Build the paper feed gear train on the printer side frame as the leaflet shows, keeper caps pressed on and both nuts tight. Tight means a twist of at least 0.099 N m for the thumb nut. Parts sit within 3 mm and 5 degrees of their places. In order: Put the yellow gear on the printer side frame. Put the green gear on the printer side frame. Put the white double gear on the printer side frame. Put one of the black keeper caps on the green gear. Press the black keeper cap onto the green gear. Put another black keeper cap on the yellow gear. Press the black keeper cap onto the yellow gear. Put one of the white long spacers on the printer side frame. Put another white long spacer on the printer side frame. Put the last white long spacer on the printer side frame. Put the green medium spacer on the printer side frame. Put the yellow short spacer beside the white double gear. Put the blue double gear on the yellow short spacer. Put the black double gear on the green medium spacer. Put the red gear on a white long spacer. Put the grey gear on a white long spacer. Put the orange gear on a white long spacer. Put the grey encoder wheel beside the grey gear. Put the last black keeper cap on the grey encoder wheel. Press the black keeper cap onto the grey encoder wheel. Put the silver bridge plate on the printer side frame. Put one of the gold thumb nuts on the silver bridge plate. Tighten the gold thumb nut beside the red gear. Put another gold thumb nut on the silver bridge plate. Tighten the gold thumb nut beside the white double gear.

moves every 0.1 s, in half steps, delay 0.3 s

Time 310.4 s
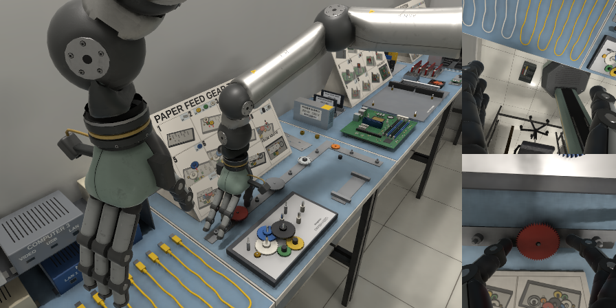C533 R493647409499600498441498419067t500456645i523602629m500542646r477599632e553543441 L469573319500600500549500587126t500576645i523426647m500426647r477426647e520475265

Rt500503500m500497500r500503497
Rt500505500m500495500
hold
Rt500505500m500495500
Rt500505500m500495500r500504496
Rt500505500m500495500
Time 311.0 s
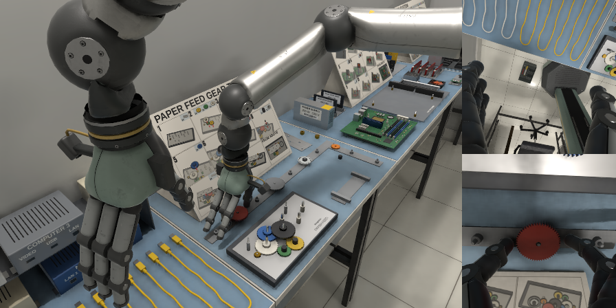C533 R493647409499600498441498419062t500459645i523602629m500539646r477599633e553543441 L469573319500600500549500587126t500576645i523426647m500426647r477426647e520475265

Rt500505500m500495500
Rt500505500m500495500
Rt500501500m500499500
Rt500503499i500498502m500495499r500503497
